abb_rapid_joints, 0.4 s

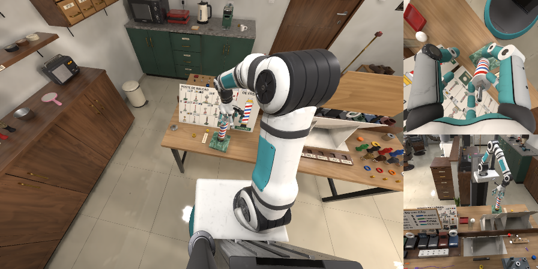R joints -13 22 109 -19 62 -49, 520 30 266, -11 -33 -94, 28 90 -35, 74, tips 0 -47 147, 44 -14 146, 24 37 146, -24 37 146, -44 -15 147. Torso joints 755. Base. Camera 12 190 888, 54 2 -84, 3 -100 0
MoveAbsJ [-12.7,21.6,108.9,-19.4,61.9,-48.7], vmax, fine, tool0;
g_MoveTo 74.1;
Set_thumb [0.0,-46.9,146.7];
Set_index [44.3,-14.5,146.5];
Set_middle [23.9,37.2,146.2];
Set_ring [-24.1,36.9,146.0];
Set_little [-44.4,-14.6,146.6];
Set_torso [755.0];
Set_base [0.0,0.0,0.0];

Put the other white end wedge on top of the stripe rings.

MoveAbsJ [-11.7,20.3,110.0,-19.6,61.7,-49.6], vmax, fine, tool0;
g_MoveTo 99.5;
Set_thumb [0.0,-56.9,146.8];
Set_index [53.7,-17.3,146.5];
Set_middle [30.8,47.6,146.0];
Set_ring [-30.3,47.1,146.1];
Set_little [-53.8,-17.5,146.6];
